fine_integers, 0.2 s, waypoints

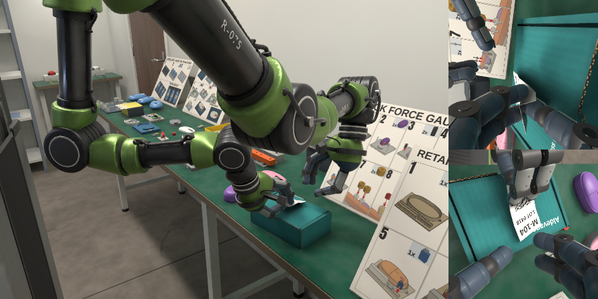R 524 131 114, -36 41 -84, -5 89 45, 20, tips 0 -19 146, 12 18 147, -12 18 147. L 450 144 83, 80 30 -52, -49 -18 -85, 0, tips 0 7 145, 12 -3 146, -12 -5 146. Base. Camera 80 -533 505, 29 89 -35, 94 -33 -5
52399,13106,11448,1937,-27103,-6388,1989,0,-1898,14562,1152,1807,14688,-1152,1795,14674,45008,14369,8333,-18125,12623,-7049,0,0,664,14523,1151,-333,14631,-1152,-544,14612,0,0,0

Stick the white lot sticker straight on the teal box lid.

52332,13173,11515,1960,-27101,-6383,1953,0,-1899,14504,1152,1807,14725,-1151,1790,14697,44990,14344,8286,-18097,12610,-7017,0,0,413,14364,1151,59,14461,-1152,-314,14523,-6,1,4
